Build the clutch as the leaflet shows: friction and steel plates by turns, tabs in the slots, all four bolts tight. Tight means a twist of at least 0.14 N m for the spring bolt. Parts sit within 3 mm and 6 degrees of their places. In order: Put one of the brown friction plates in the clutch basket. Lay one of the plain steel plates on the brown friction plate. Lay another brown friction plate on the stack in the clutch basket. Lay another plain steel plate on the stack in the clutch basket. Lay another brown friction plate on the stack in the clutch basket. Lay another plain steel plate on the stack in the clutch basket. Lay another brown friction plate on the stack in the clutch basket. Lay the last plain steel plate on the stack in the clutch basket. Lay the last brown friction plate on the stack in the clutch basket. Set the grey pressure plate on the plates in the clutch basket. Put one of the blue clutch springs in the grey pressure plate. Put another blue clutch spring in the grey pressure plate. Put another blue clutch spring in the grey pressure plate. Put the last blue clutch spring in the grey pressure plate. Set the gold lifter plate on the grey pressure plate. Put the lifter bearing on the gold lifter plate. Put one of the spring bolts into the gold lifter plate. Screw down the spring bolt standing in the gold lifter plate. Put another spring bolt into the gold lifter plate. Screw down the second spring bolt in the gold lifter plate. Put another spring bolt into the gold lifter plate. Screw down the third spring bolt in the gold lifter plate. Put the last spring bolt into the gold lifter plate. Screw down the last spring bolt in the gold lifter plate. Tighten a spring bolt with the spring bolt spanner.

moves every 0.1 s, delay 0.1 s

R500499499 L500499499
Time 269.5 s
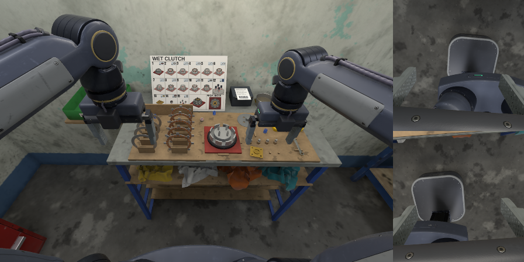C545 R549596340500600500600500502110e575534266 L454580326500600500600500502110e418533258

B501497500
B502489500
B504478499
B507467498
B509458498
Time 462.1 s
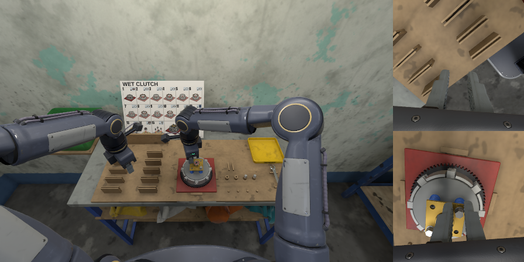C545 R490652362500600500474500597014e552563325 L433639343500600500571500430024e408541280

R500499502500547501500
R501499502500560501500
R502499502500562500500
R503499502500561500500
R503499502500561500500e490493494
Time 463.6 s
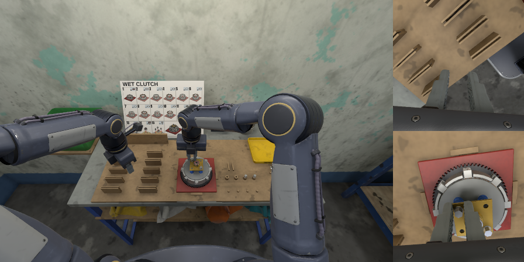C545 R491652364500600500600500507014e542554318 L433639343500600500571500430024e408541280

R498499497500438499500
R498499496501437500500
R499499496501438500500
R500500496500439500500
R500500496500446500500e511512509
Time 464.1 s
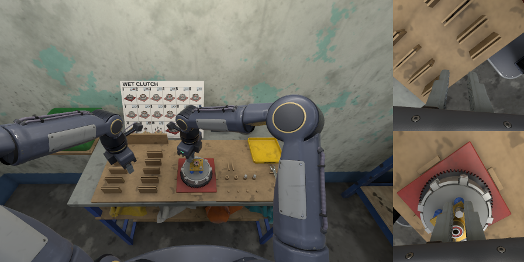C545 R490652363500600500537500593014e548559323 L433640343500600500571500430024e408541280

R500500496500454500486e510511507
R501499497500472500500e506506504
hold
hold
R501500499500500500500
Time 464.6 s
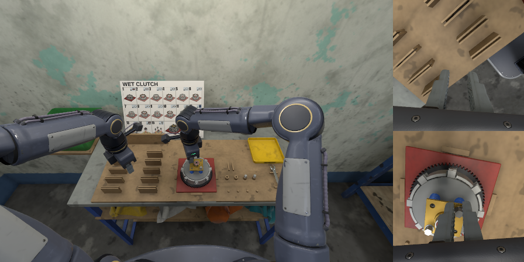C545 R490652362500600500473500596009e552563325 L433639343500600500571500430024e408541280

hold
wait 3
R500500500500525500500
R500500502500549500500
R501500502500561500500
R502500502500563500500
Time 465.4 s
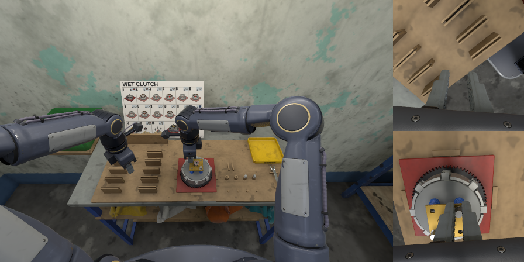C545 R490652362500600500495500600009e550561324 L433640343500600500571500430024e408541280

R503500502500562500500e489492493
R503500502500562500500
R504500501500562500500
R504500500500560500500
R504499500501555500500
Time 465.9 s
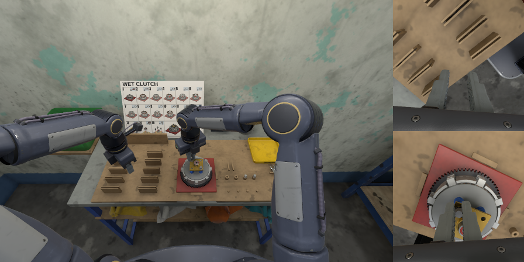C545 R491652364500600500592500539009e544556320 L433639343500600500571500430024e408541281

R504499499501545500515e492495494
R503499499500528500505
R502499499500507500500
R500499499500477500500
R498499499500452500500
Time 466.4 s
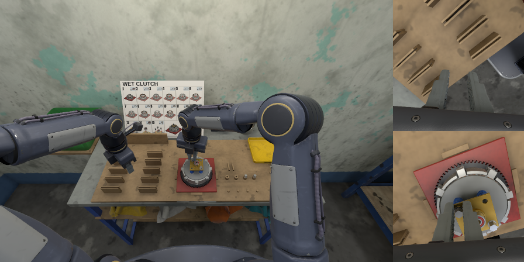C545 R492652364500600500597500475011e541553317 L433639343500600500571500430024e408541280

R497500499500441500500
R497500498501439500500
R497499497501437500500
R498499496500439499500
R499500496500438499500e513512511
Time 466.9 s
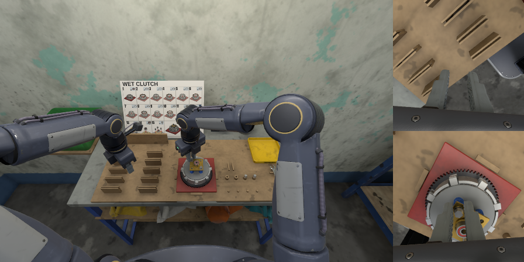C545 R490652364500600500573500568014e546557321 L433639343500600500571500430024e408541280

R500500496500439500500e514512510
R501499496500446500500e512511508
R500499496500455500486
R500499497500473500500
R501500499500493500500
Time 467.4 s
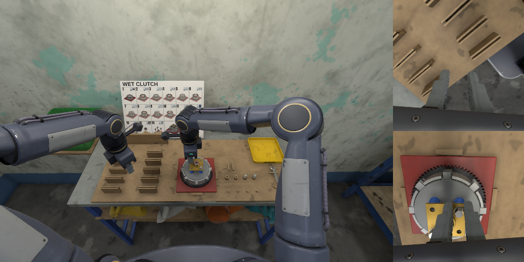C545 R490652362500600500482500598014e552562325 L433639343500600500571500430024e408541280

R501500500500523500500
R500499501500547500500
R501499502500560500500
R502499502500562500500
R502499502501562500500
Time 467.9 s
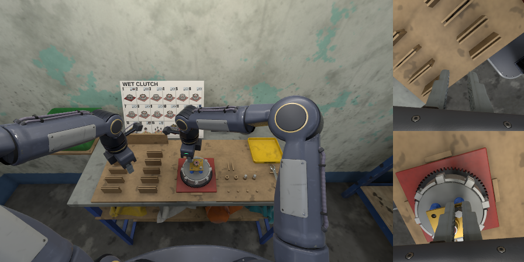C545 R490652363500600500527500596009e549560323 L433639343500600500571500430024e408541280

R503499502501562500500e490492493
R504499501500563500500
R504499501500561501500
R504499500500555500500
R504499499501545500514
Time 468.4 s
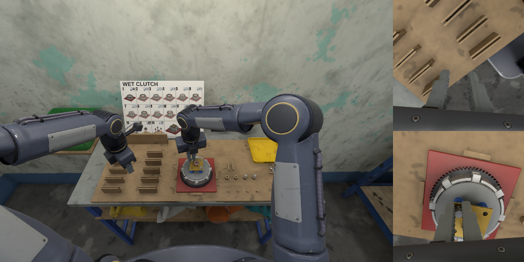C545 R491652364500600500598500518009e543555319 L433639343500600500571500430024e408541280

R503499499501527500505
R502499499500507500500
R500499499500478500500
R498499499500453500500
R497500499500441500500
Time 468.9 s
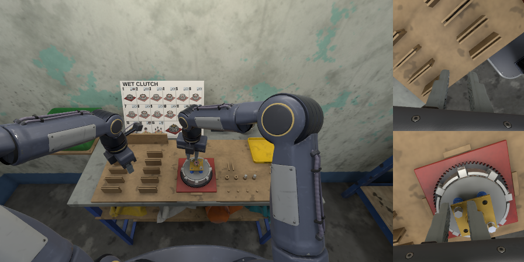C545 R492652364500600500599500488015e541553317 L433639343500600500571500430024e408541280

R497500498500439500500
R498500497500438499500e513512511
R498499496501439500500
R499499496500438500500
R500499495500439500500
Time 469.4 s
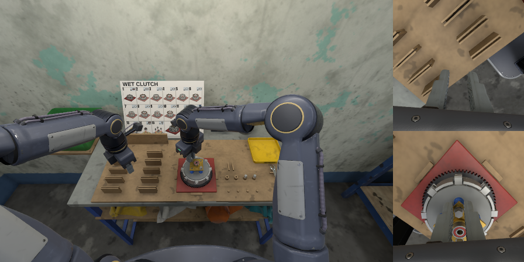C545 R490652363500600500557500582014e547559322 L433639343500600500571500430024e408541280

R500500496500446500500
R500500496500455500486
R501500497500472500500
R501499499501489500500
hold
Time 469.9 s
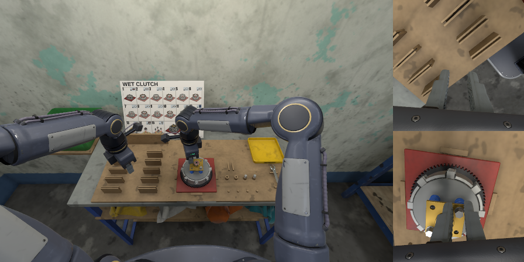C545 R489652362500600500477500597014e552562325 L433639343500600500571500430024e408541280

R501499499500500500500
hold
hold
hold
hold
R500499500500525500500
